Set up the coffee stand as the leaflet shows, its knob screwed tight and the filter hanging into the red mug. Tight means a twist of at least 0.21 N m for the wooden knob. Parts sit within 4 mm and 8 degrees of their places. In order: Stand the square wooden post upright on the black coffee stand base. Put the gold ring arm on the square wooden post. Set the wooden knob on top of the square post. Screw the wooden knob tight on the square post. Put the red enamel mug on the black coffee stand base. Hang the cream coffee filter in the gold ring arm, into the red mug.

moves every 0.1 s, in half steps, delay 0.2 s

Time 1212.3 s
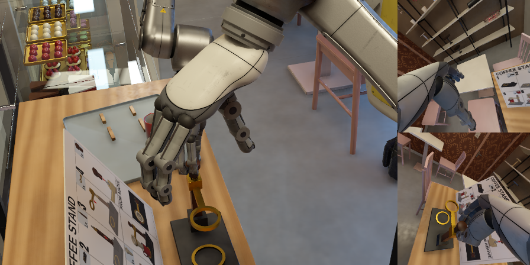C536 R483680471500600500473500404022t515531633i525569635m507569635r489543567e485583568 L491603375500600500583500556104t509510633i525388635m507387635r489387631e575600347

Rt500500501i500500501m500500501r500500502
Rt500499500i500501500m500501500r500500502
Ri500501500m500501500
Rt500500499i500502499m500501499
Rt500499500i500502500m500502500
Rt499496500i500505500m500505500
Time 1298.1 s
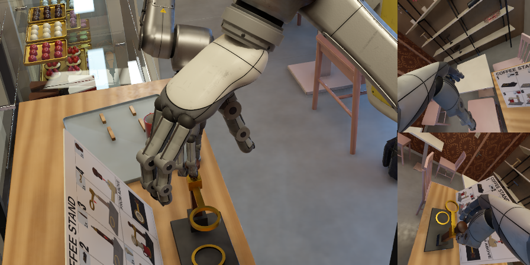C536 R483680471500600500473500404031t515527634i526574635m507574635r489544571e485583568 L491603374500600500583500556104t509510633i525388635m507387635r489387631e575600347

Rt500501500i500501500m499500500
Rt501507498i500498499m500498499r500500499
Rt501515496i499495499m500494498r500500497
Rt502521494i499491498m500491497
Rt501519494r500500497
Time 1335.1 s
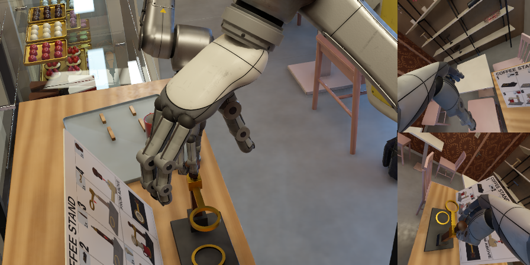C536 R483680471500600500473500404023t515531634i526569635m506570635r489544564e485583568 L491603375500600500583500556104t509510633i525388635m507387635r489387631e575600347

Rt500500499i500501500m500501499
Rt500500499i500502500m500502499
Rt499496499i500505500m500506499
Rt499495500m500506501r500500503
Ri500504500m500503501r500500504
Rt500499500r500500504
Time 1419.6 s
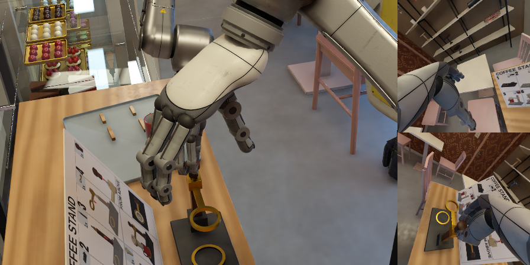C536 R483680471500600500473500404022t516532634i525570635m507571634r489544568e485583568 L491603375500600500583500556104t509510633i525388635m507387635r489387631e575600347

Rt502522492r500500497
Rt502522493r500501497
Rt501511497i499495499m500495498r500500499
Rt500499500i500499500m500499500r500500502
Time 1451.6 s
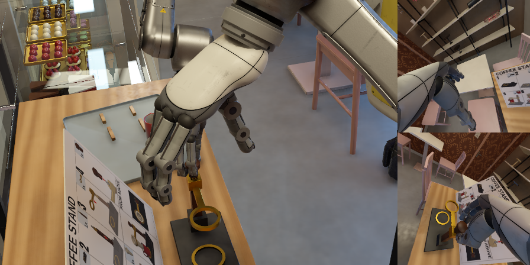C536 R483680471500600500473500404035t514525634i526576635m506576635r490544568e485583568 L491603374500600500583500556104t509510633i525388635m507387635r489387631e575600347

hold
Rt500502500i500498500m500497500
Rt501504500i500497500m500496500
Rm500496500
Ri500497500m500496500
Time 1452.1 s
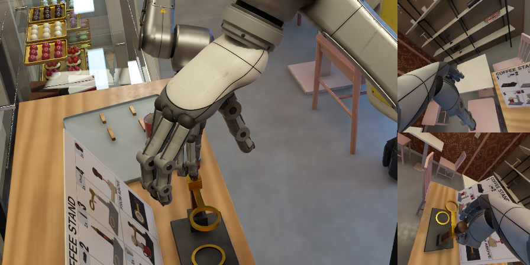C536 R483680471500600500473500404031t515527634i526574635m506574635r489544571e485583568 L491603374500600500583500556104t509510633i525388635m507387635r489387631e575600347

Rt500502500i500497500m500496500
Rt500503500i500497500
Rt500500501i500497500m501500500
Rt500505499i500499500m500498499r500500499
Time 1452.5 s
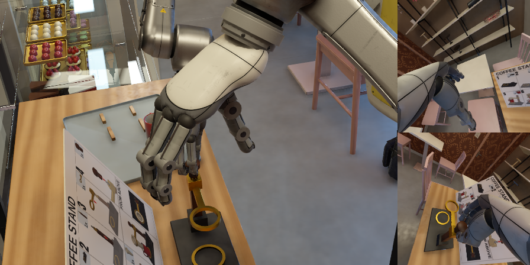C536 R483680471500600500473500404026t515529634i526570635m507571635r489544571e485583568 L491603374500600500583500556104t509510633i525388635m507387635r489387631e575600347

Rt501511497i499497499m500494498r500500497
Rt501516495i499495498m500492497
Rt501514496r500500497
Rt501515496i499493498m500491497r500500497
Rt501515496r500500497
Rt501515496r500500497
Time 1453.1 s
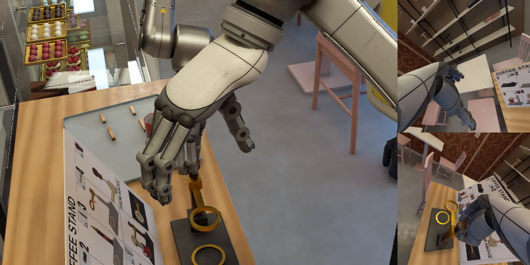C536 R483680471500600500473500404022t515531634i525569634m507570635r490544567e485583568 L491603375500600500583500556104t509510633i525388635m507387635r489387631e575600347

Rt501515496i499494499r500501497
Rt500508498i500497499m500496498r500500499
Rt500501500i500500499m500500499r500500502
Rt500499500i500501500m500501500
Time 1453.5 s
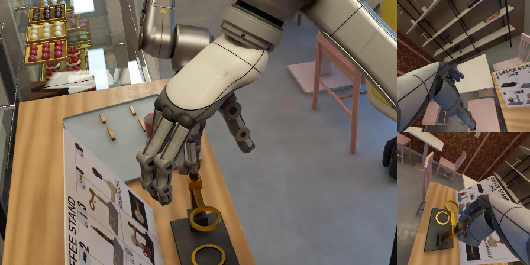C536 R483680471500600500473500404022t515531634i525569635m507569635r489544563e485583568 L491603375500600500583500556104t509510633i525388635m507387635r489387631e575600347

hold
Rt500499499i500501500m500501500
Rt500499500i500501500m500501500
Rt499497500i500504500m500504500
Ri500503500
Rm500504500r500500501
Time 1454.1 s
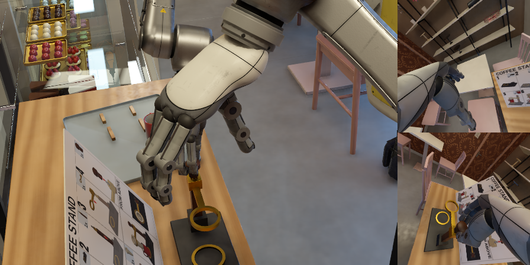C536 R483680471500600500473500404028t515528634i526572635m507572635r490544566e485583568 L491603374500600500583500556104t509510633i525388635m507387635r489387631e575600347

Ri500502500r500500503
Rt500499500i500502501r500500504
Ri500502501m500501500r500500504
hold
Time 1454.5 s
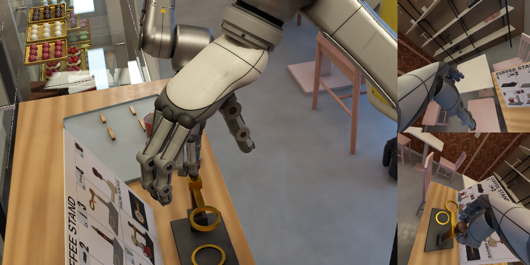C536 R483680471500600500473500404034t515526634i526575635m507576635r490544569e485583568 L491603374500600500583500556104t509510633i525388635m507387635r489387631e575600347

hold
Rt500503500i500496500m500497500
Rt501504500i500495500m500495500
Ri500495500
Rt500503500i500496500m500495500
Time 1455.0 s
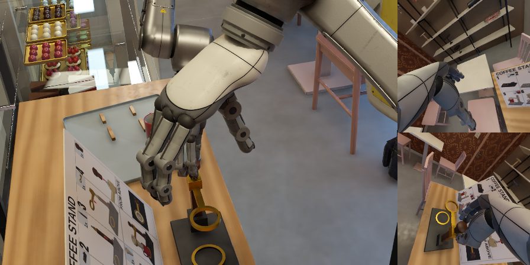C536 R483680471500600500473500404034t515526634i526575636m507576635r489544571e485583568 L491603374500600500583500556104t509510633i525388635m507387635r489387631e575600347

Rt500503500i500497500
Rt500499500i500499500m499500500
Rt500508498i499496498m499497498r500500499
Rt501517495i499492497m499493497r500500497
Rt502520494i499491497m500492497
Rt501514496i499493498m500494498r500500497
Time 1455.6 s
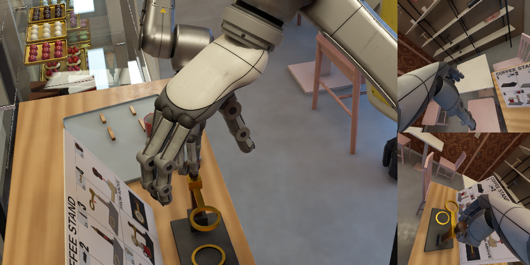C536 R483680471500600500473500404024t515530634i525569635m506570634r489544570e485583568 L491603374500600500583500556104t509510633i525388635m507387635r489387631e575600347

Rt501514496i499492498m500494498r500500497
Rt501514496r500500497
Rt501514496r500500497
Rt501514496r500501497
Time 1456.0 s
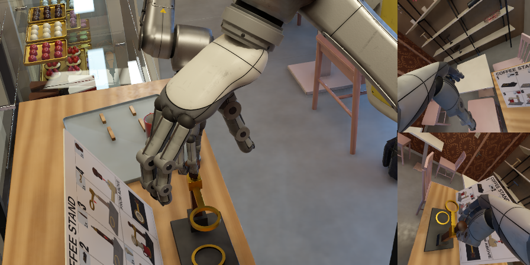C536 R483680471500600500473500404022t515531633i526569635m506569634r490544566e485583568 L491603375500600500583500556104t509510633i525388635m507387635r489387631e575600347

Rt501514496r500501497
Rt500507498i499496499m500497499r500500499
Rt500501500i499500500m500499500r500499502
Rt500499500i500501500m500501500
hold
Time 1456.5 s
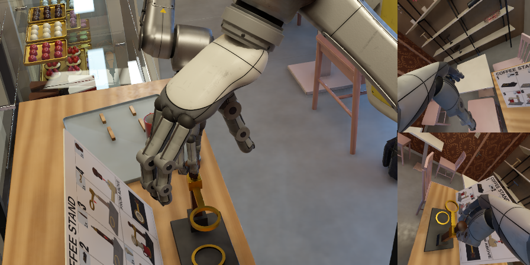C536 R483680471500600500473500404023t515530633i526569635m506569634r490544563e485583568 L491603375500600500583500556104t509510633i525388635m507387635r489387631e575600347

Rt500499500i500501500m500501500
Ri500501500m500502500
Rt500497500i500504500m500504500
hold
Ri500503500r500500501
Ri500503500m500502500r500500503
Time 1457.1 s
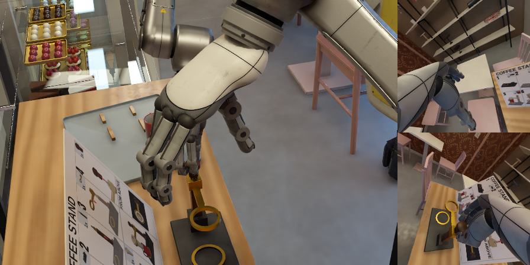C536 R483680471500600500473500404028t515528634i526571635m506572635r489544565e485583568 L491603374500600500583500556104t509510633i525388635m507387635r489387631e575600347

Rr500500505
hold
Rt500499500r500500503
Rt500499501m500501501
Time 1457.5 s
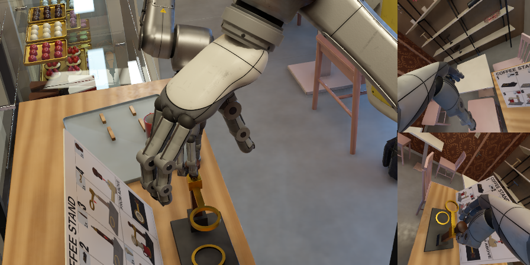C536 R483680471500600500473500404034t515526634i526576635m506575635r490544568e485583568 L491603374500600500583500556104t509510633i525388635m507387635r489387631e575600347

Rt500502501i500497501m500498501r500500501
Rt501504500i500496500m500496500
Rt501505500i500495500m500495500
Rt501505500i500495500m500495500
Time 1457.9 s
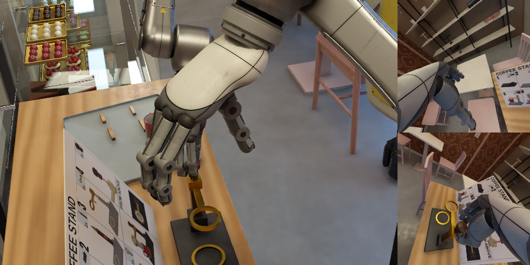C536 R483680471500600500473500404031t515527634i526574636m506574635r489544571e485583568 L491603374500600500583500556104t509510633i525388635m507387635r489387631e575600347

hold
Rt500503499i499499499m500499499
Rt501511497i499496498m500496498r500500498
Rt501518494i498492497m500493496r500500497
Rt502520494i499491498m500491497r500500497
Rt501521493i499490497m500491496r500500497
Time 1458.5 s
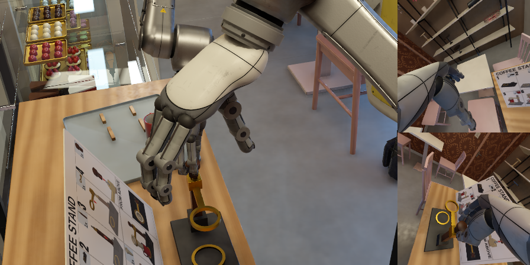C536 R483680471500600500473500404023t515531634i526570635m506570635r489544570e485583568 L491603375500600500583500556104t509510633i525388635m507387635r489387631e575600347

Rt502522493i499489497m500489496r500500497
Rt502522493r500500497
Rt501521493r500500497
Rt501511497i499495498m500495498r500500499
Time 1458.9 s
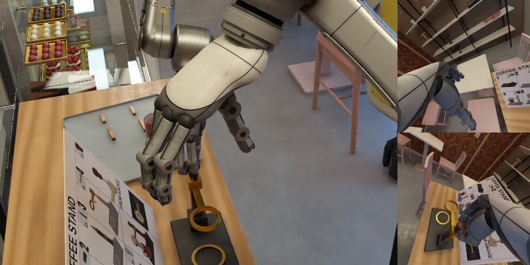C536 R483680471500600500473500404021t516532634i526569635m507569634r489544566e485583568 L491603375500600500583500556104t509510633i525388635m507387635r489387631e575600347

Rt500501500i500501500m500501500r500500502
Rt500499500
Ri500501500m500501500
Ri500501500m500501500
Rt500500499i500502500m500501500
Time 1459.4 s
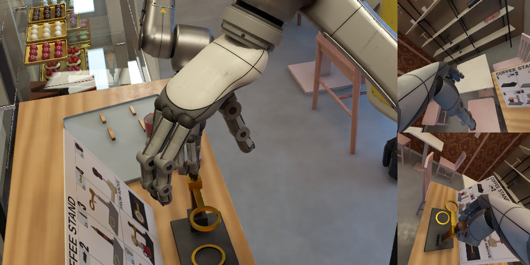C536 R483680471500600500473500404025t515530634i526570635m507571635r489544566e485583568 L491603375500600500583500556104t509510633i525388635m507387635r489387631e575600347

Rt500497500i500504500m500505500
Rt499496500m500504500
hold
Ri500502500r500500502
Rm500501500r500500503
Ri499502500r500500504
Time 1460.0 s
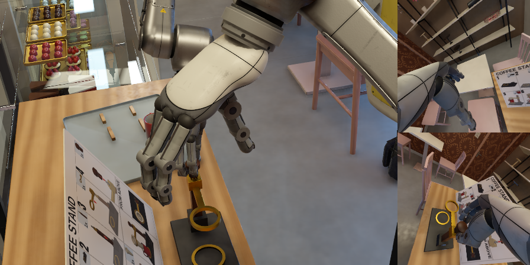C536 R483680471500600500473500404034t514525634i526575635m507576635r489544567e485583568 L491603374500600500583500556104t509510633i525388635m507387635r489387631e575600347

hold
hold
Rt500503500i500497500m500497500r500500501
Rt501504500m500496500
Ri500497500m500496500
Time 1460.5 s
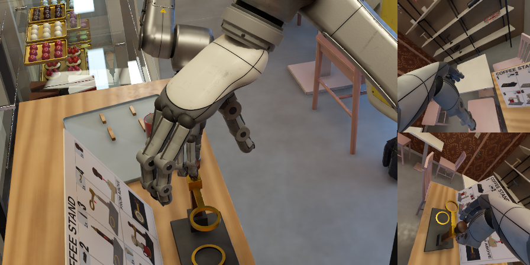C536 R483680471500600500473500404034t514525634i525576635m507576635r489544571e485583568 L491603374500600500583500556104t509510633i525388635m507387635r489387631e575600347

Rt501504500i500497500m500496500
Ri500497500m500496500
Rt500498500i500497500
Rt500503499i500501500m500499499
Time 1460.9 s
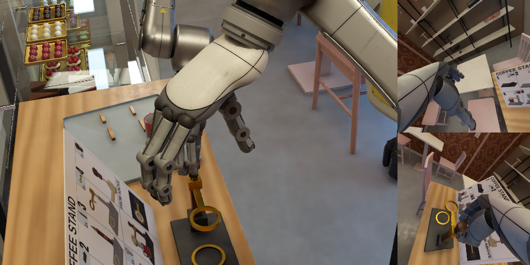C536 R483680471500600500473500404027t515529634i525572635m507571635r489544571e485583568 L491603375500600500583500556104t509510633i525388635m507387635r489387631e575600347

Rt501511497i499497499m500496498r500500498
Rt502519495i499494498m499492497r500500497
Rt502520495i499492498m499491497r500500497
Rt501515496i499494498r500500497
Rt501514497i499494499m500493498r500500497
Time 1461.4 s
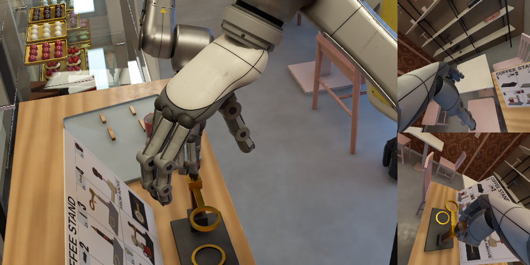C536 R483680471500600500473500404023t515531633i525570634m507570635r489544569e485583568 L491603375500600500583500556104t509510633i525388635m507387635r489387631e575600347

Rt500514496r500500497
Rt500514496r500500497
Rt500514496r500501497
Rt500507498i500497499m500496498r500500499
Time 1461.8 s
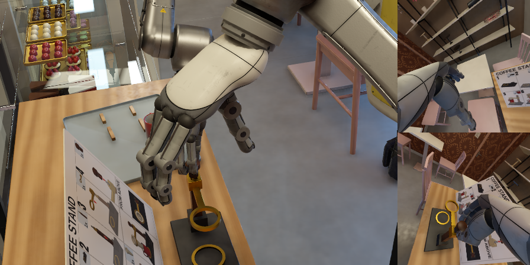C536 R483680471500600500473500404022t515531634i525570635m506569635r489544565e485583568 L491603375500600500583500556104t509510633i525388635m507387635r489387631e575600347

Rt500501500i500500499m499500500r500500502
Rt500499500i500501500m500501500
Rm500501500
Rt500499500i500501501m500501500
Ri500502500m500502500
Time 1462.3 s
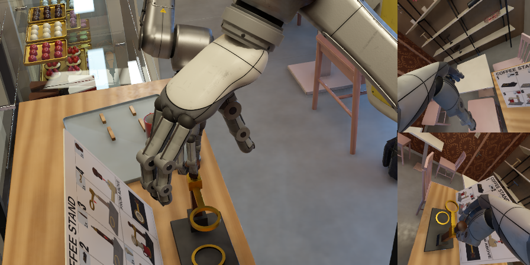C536 R483680471500600500473500404027t515529634i525571635m506571635r489544566e485583568 L491603374500600500583500556104t509510633i525388635m507387635r489387631e575600347

Rt499496500i500504500m500504500
Ri500503500
Rm500503500
Ri500501500r500499503
Ri500501500m501502500r500499504
Ri500502500r500500504
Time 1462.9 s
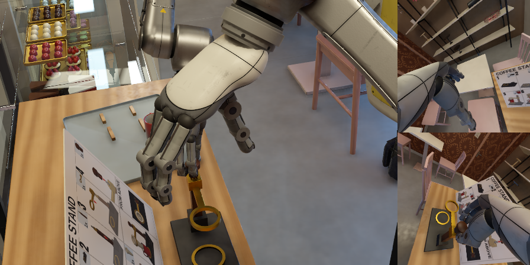C536 R483680471500600500473500404034t514525634i525575635m506575635r489544566e485583568 L491603374500600500583500556104t509510633i525388635m507387635r489387631e575600347

hold
Rr500500502
Rt501503500i500497500m500497500
Rt501505500i500496500m500496500
Ri500496500m500496500
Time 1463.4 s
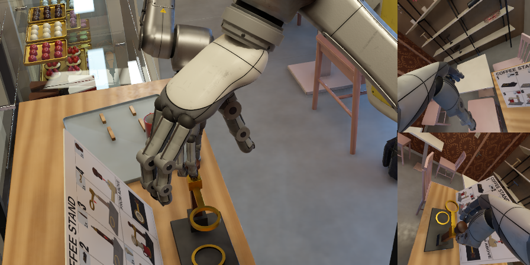C536 R483680471500600500473500404036t514525634i525577635m507577635r490543571e485583568 L491603374500600500583500556104t509510633i525388635m507387635r489387631e575600347

Rt501504500i500496500m500495500
Rt500499500i500496500m500496500
Rt500504499i500499500m500499500r500500499
Rt501513497i500496499m500496498r500500497
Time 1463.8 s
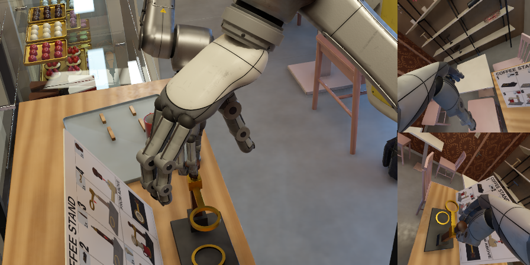C536 R483680471500600500473500404026t515529634i525570635m507571635r490543571e485583568 L491603375500600500583500556104t509510633i525388635m507387635r489387631e575600347

Rt501517495i499495498m499495497
Rt501516496i499494498r500500497
Rt501516496i499492498m499492498r500500497
Rt501516496m500492498r500500497
Rt501517495r500500497
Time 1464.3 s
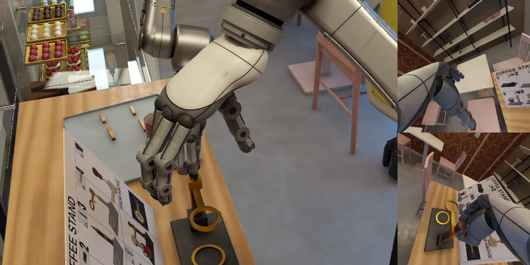C536 R483680471500600500473500404022t516532634i525570635m506570634r490543568e485583568 L491603375500600500583500556104t509510633i525388635m507387635r489387631e575600347

Rt501517495r500500497
Rt500509498i499496499m500496499r500500499
Rt500501500i500501500m499500500r500500502
Rt500499500m500501500
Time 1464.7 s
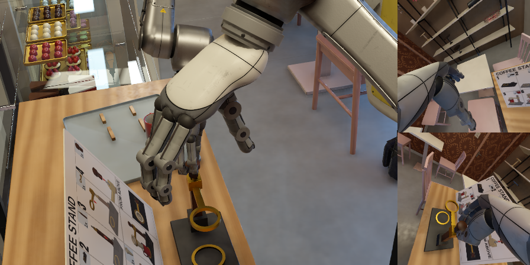C536 R483680471500600500473500404022t515532634i526570635m506570635r490543564e485583568 L491603375500600500583500556104t509510633i525388635m507387635r489387631e575600347

Ri500501500
Rt500500499i500501500m500501500
Rt500499500i500502500m500502500
Rt499496500i500504500m500505500
Rm500504500
hold
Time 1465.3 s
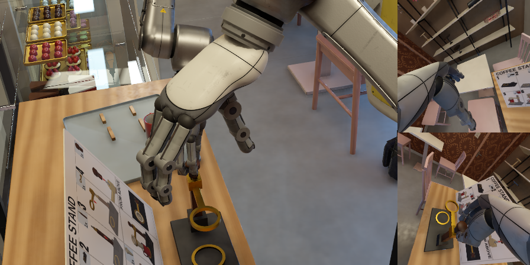C536 R483680471500600500473500404029t515528634i526573635m506573635r490543566e485583568 L491603374500600500583500556104t509510633i525388635m507387635r489387631e575600347

Ri500502500m500501500r500500502
Rr500500504
hold
Rm501501500r500500503
hold
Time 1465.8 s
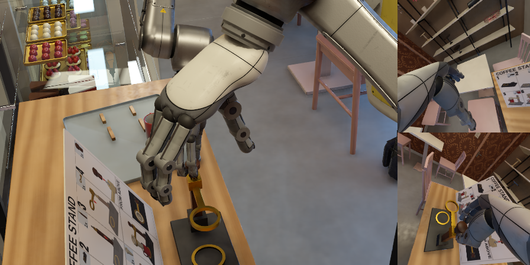C536 R483680471500600500473500404035t514525634i526576635m506576635r490543568e485583568 L491603374500600500583500556104t509510633i525388635m507387635r489387631e575600347

Rt501503500i500497500m500497500
Rt501505500i500496500m500495500
Ri500496500
Rt501504500i500496500m500495500
Rt500500499i500501500m500499500
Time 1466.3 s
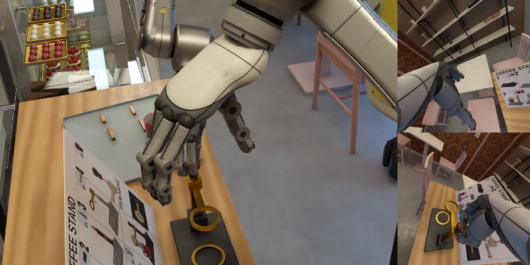C536 R483680471500600500473500404029t515529634i526573635m507573635r490543571e485583568 L491603374500600500583500556104t509510633i525388635m507387635r489387631e575600347

Rt500507498i500498499m500498499r500500499
Rt501514496i499495498m500495497r500500497
Rt501510498i499496499m500496498
Rt500509498r500500497
Rt500511497i500496499m500495498r500500497
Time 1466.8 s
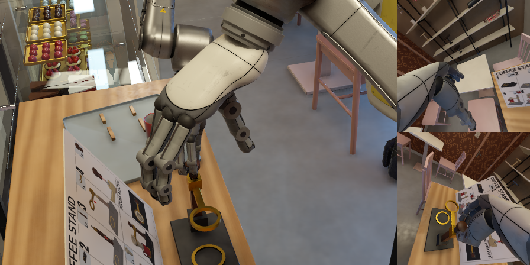C536 R483680471500600500473500404023t515531633i525570634m507571634r490543569e485583568 L491603375500600500583500556104t509510633i525388635m507387635r489387631e575600347

Rt501514496i500494499m500494498r500500497
Rt501514496r500500497
Rt501514497i499494499m499493498r500501497
Rt500507498i499497499m500496499r500500499
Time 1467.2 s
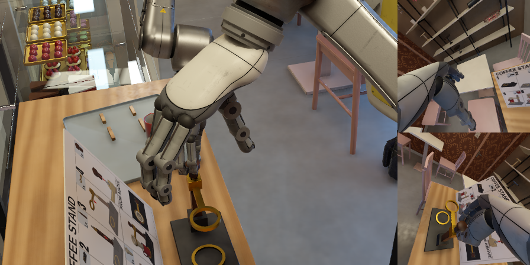C536 R483680471500600500473500404023t516532633i526570635m507571634r490543566e485583568 L491603375500600500583500556104t509510633i525388635m507387635r489387631e575600347

Rt500500499i500501500m500501500r500500502
Rt500499500
Ri500501500m500501500
Rt500499500i500501500m500501500
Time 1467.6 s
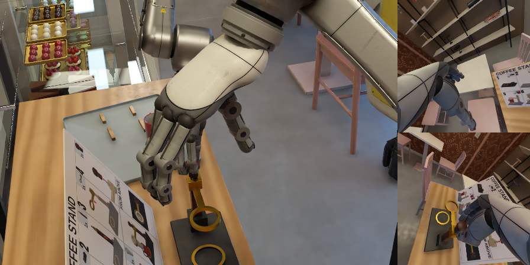C536 R483680471500600500473500404025t515530633i526570635m507571635r490543565e485583568 L491603374500600500583500556104t509510633i525388635m507387635r489387631e575600347

Ri500502500m500502500
Rt500498500i500503500m500503500
hold
Rt500499500
Rt500499500i500501500m500501500r500500502
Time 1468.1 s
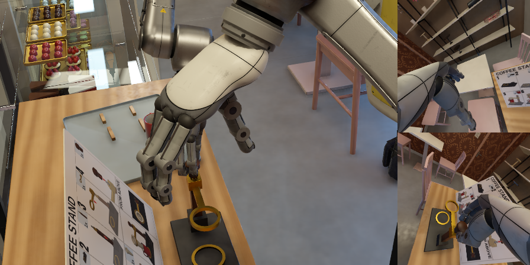C536 R483680471500600500473500404030t515528633i526573635m507574635r490543566e485583568 L491603374500600500583500556104t509510633i525388635m507387635r489387631e575600347

Rt500498500i500502500m500502500r500500503
Rr500500504
Rt500498501
Ri500501501r500500502
Rt500502501i500498501m500497501
Rt501505500i500496500m500496500
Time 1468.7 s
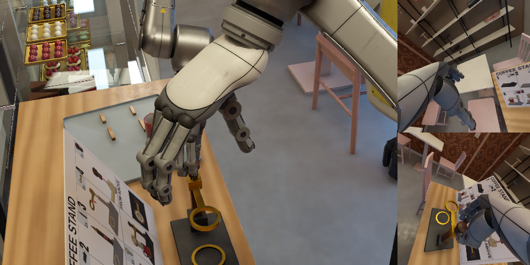C536 R483680471500600500473500404035t514525634i526576635m507576635r490543571e485583568 L491603375500600500583500556104t509510633i525388635m507387635r489387631e575600347

Rt501506500i500494500m500496500
Rt501505500i500494500m500495500
Rt500504499i500499500m500499500
Rt501510497i499497498m500496498r500500498
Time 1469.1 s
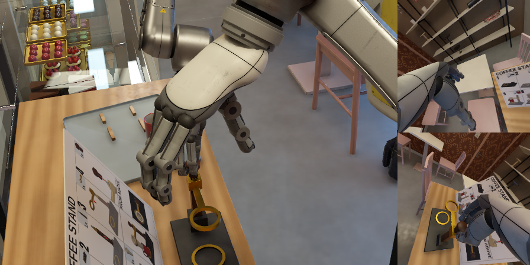C536 R483680471500600500473500404026t515530635i526571636m507572635r490543571e485583568 L491603375500600500583500556104t509510633i525388635m507387635r489387631e575600347

Rt501518495i499494498m499493497r500500497
Rt502519494i499492498m499492497r500500497
Rt502521493i499491497m499491496r500500497
Rt501520493m500491497r500500497
Rt501521493i498489497m500490497r500500497
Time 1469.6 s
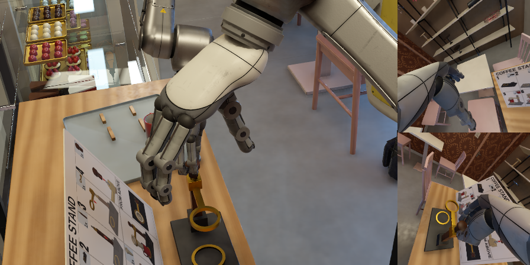C536 R483680471500600500473500404022t516532634i526570635m506570634r490543568e485583568 L491603375500600500583500556104t509510633i525388635m507387635r489387631e575600347

Rt501522493r500500497
Rt501522493m500490496r500501497
Rt501512497i499495498m500495498r500500499
Rt500501500i500500499m500501500r500500502
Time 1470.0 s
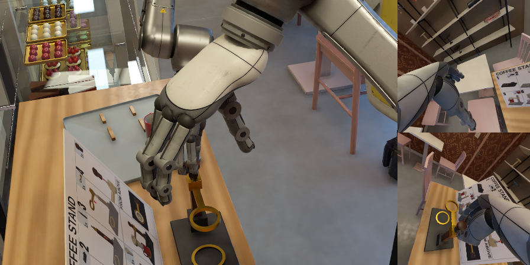C536 R483680471500600500473500404021t516532634i525569635m506570635r490544564e485583568 L491603375500600500583500556104t509510633i525388635m507387635r489387631e575600347

Rt500500499i500501500
Rt500500499i500501500m500501500
Rt500500499i500501500m500501500
Ri500502500m500502500
Rt500497500i500504500m500504500
Ri500503500
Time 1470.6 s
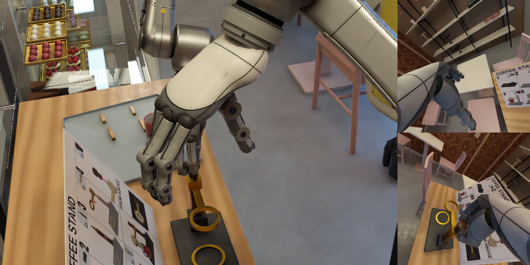C536 R483680471500600500473500404027t515529633i526571635m506572635r490544566e485583568 L491603374500600500583500556104t509510633i525388635m507387635r489387631e575600347

Rm500502500
Rt500498500i500501500m500501500r500500502
Ri500501500r500500504
Ri500502500m500501500r500500504
Rt500499501i500501501r500500503
